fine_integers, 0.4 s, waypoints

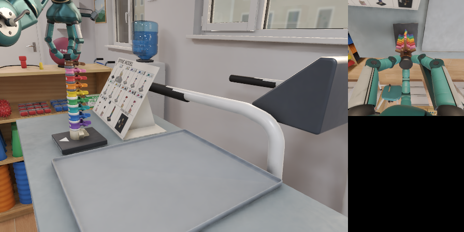R 444 392 1169, -1 0 -100, -49 -87 0, 27, tips 0 -22 152, 19 11 152, -19 11 152. Base. Camera 272 -439 1231, 55 77 -31, 82 -57 4
44381,39166,116883,30390,-7906,-107,2724,0,-2220,15182,1904,1100,15227,-1868,1079,15220,0,0,0

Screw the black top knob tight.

44381,39166,116870,30358,-8022,-101,3386,0,-2647,15215,2160,1232,15257,-2124,1211,15254,2,-2,5
